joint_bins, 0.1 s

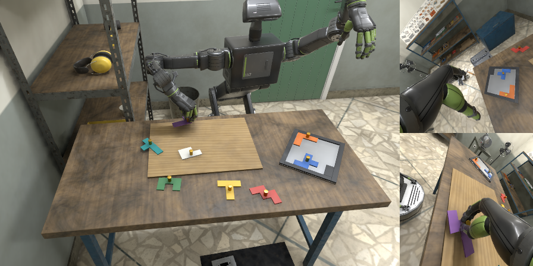R joints 94 98 -81 105 122 -79 -53, 340 -428 906, 0 -1 -100, 50 86 0, 3, tips 17 39 123, 23 54 123, 6 60 125, -10 40 60, -21 39 54. L joints 129 16 -67 47 75 -108 29, 532 149 1264, 0 -1 -100, -100 0 0, 96, tips 15 12 123, 21 -106 124, 4 -106 125, -13 -107 122, -28 -104 102. Torso joints 279. Base. Camera 1363 -599 1687, -75 17 -64, 22 98 -1

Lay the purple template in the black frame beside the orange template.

130 126 132 126 128 123 131 0 128 128 128 128 128 128 128 128 128 128 128 128 128 128 128 128 128 128 128 128 128 128 255 128 128 128 128 128 128 128 128 128 128 128 128 128 128 128 128 128 128 128
